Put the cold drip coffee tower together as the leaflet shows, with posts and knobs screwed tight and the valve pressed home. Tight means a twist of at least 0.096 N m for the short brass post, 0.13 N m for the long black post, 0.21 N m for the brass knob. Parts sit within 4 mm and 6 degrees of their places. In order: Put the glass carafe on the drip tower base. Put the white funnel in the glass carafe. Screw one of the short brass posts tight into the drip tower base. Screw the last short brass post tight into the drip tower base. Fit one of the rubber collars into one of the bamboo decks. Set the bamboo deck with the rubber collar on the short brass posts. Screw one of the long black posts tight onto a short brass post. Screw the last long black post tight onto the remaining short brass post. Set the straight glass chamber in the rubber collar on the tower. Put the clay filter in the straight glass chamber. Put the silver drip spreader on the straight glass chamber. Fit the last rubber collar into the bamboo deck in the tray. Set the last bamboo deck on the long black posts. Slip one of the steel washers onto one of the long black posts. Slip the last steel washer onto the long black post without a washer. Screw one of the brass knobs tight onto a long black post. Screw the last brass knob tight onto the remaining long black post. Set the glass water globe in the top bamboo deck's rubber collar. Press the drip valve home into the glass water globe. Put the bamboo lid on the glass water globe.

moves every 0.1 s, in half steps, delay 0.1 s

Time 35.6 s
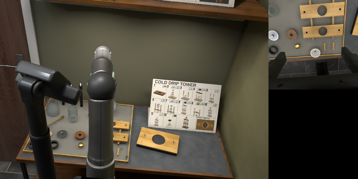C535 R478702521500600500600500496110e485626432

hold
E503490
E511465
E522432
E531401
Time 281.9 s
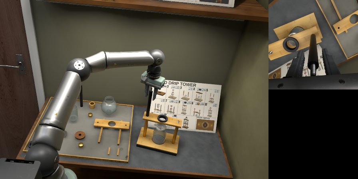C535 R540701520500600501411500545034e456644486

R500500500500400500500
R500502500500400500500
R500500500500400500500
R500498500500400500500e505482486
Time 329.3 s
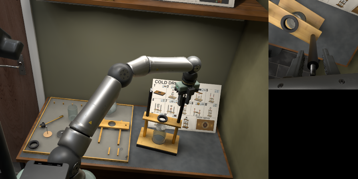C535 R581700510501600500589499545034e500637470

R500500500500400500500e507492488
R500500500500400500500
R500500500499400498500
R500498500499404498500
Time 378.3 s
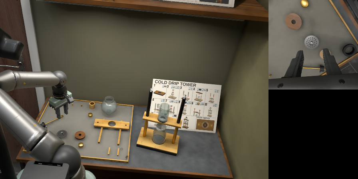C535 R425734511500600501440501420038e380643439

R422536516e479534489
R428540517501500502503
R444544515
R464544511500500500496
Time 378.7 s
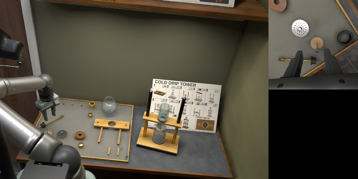C535 R407742514500600501440501420041e375650436

R481536507e489528507
R494524502
R500512500
hold
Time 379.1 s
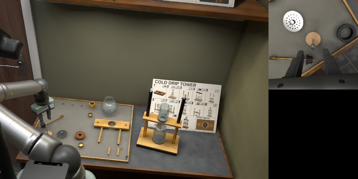C535 R402749516501600500439501420037e372656437

hold
hold
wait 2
R500508500500500500497
R501516502500500500494
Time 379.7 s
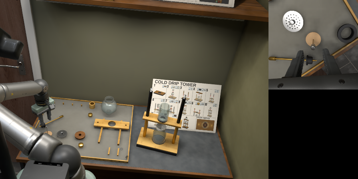C535 R402750516500600501440501420037e372656438

R501524502
R501530502
R499534502
R498532501e496522507
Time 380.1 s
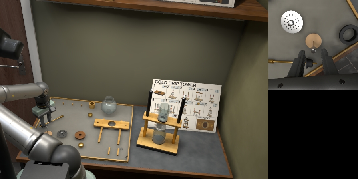C535 R402755516500600501440501420031e372658439

R500526500
R499520498
hold
R500502500
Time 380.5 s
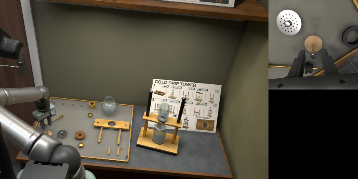C535 R402761516500600501439501420031e372662441

hold
hold
R500500500500500500469
hold
hold
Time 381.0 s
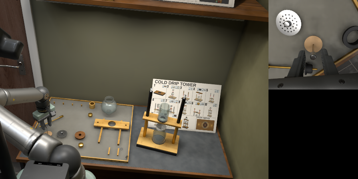C535 R402762516500600501440501420019e372662441

hold
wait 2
R500488500
R502474499
R504458499
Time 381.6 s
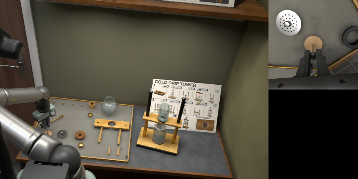C535 R402761516500600501439501420011e372662440

R508446498e505472488
R523438494
R538434488
R552432484e518456491
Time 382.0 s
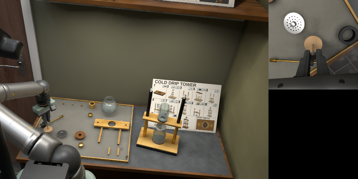C535 R405749515500600501439501420011e373655438

R558432483
R560430484
R560430484e521456494
R560432484
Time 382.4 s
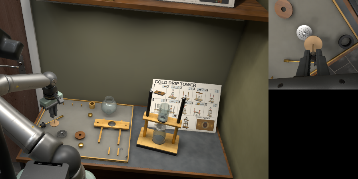C535 R417734512500600501440501420011e378644436

R562434486
R569442488e528466505
R576452489
R582460489
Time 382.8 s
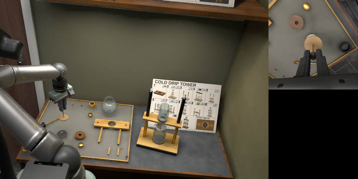C535 R431720509500600501440501420011e384635436

R588464488e536472526
R588466488
R584468490
R586468490e541478531
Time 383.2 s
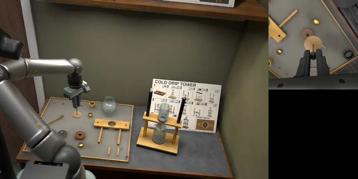C535 R447712506500600501440501420011e392628440

R588468489
R586468490
R586466490
R586466488
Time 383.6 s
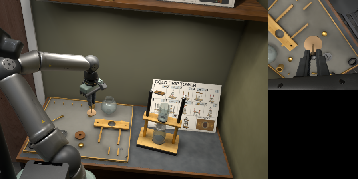C535 R469704504500600501440501420011e402623447

R586468488e551486528
R584468490
R586466490
R588466489
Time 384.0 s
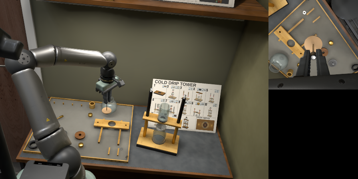C535 R488697501500600501440501420011e414619453

R588468489
R586468490e562494525
R586468488
R588472489
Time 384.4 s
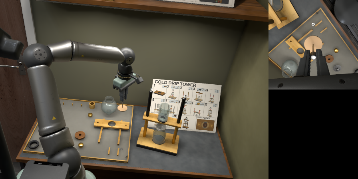C535 R507690499500600501440501420011e428616458

R591478491
R592488495e573510533
R592496497
R592500497
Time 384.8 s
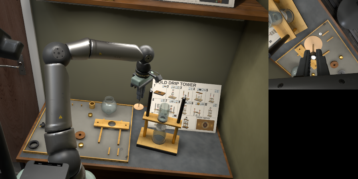C535 R527685497500600501440500420011e443616464

R592498495
R587500502e575526528
R578502513
R558504532
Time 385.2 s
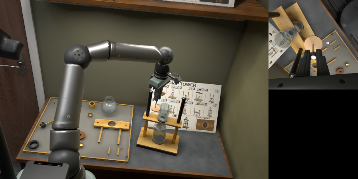C535 R547684497500600501439500420011e461621470

R537502548
R526502559
R521506558
R516514547
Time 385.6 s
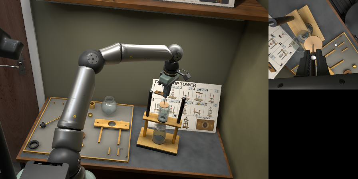C535 R557685505500600500439500420011e472628475

R511522536
R508524523
R505522511
R502512506
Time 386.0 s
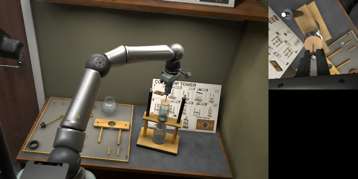C535 R560689515500600501440501420011e477633478

Re499508504
hold
hold
R499502498
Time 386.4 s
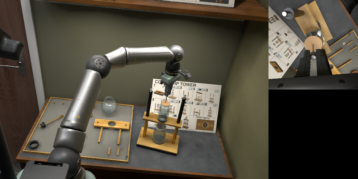C535 R560691515500600501439501420011e477635479

R499506496
R499508496
R501510496
R501512496
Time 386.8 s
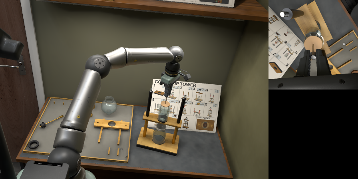C535 R560692515500600501439501420011e477635479

R499514498
R500510500
R501506502
R500504500
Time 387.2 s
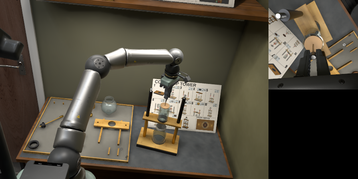C535 R560695514500600501440501420011e476635479

hold
hold
hold
R500504500
R500512500
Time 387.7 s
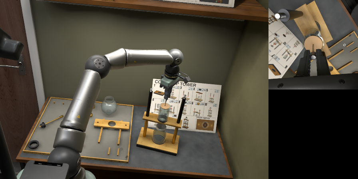C535 R560695514500600501440501420011e476635479

R500520500
R500524500
R502524499
R502526499
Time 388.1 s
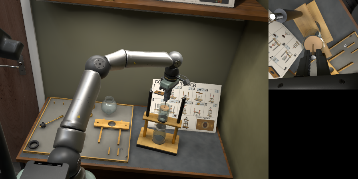C535 R560698514500600501440501420011e476636480

R500526500
R498526501
R500526500
R500526500e499514511
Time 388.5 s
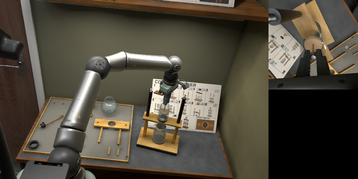C535 R560705514500600501439501420011e476638481

R500526500
R500526500
R500520500
R501514502
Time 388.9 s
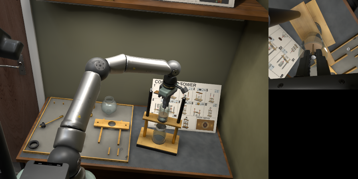C535 R561711514500600501440501420011e476640483

R501508502
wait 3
R500500500
R500502500
hold
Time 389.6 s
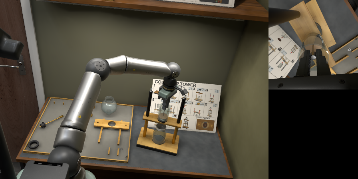C535 R561713514500600501440501420011e476641483

hold
hold
R500502500
R500504500
hold
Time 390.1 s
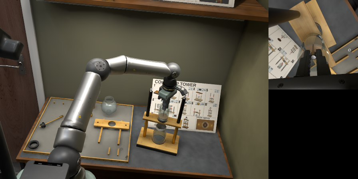C535 R561713514500600501440501420011e476641483

hold
hold
R500502500
R500504500
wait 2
